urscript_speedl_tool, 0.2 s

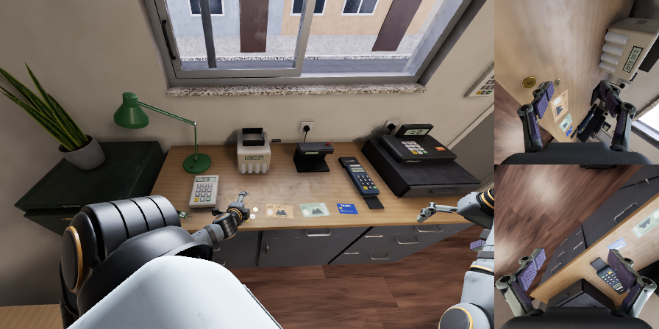R 559 482 200, 0 100 0, -73 0 68, 106. L -7 664 408, 28 61 74, -2 -77 64, 82. Camera 743, 0 71 70, 100 0 0

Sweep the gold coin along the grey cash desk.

speedl(in_tool([0.000, 0.000, 0.000, 0.00, 0.00, 0.00]), a=5) # right
rq_move(0) # right
speedl(in_tool([-0.012, -0.107, 0.002, 0.00, 0.00, 0.00]), a=5) # left
rq_move(137) # left
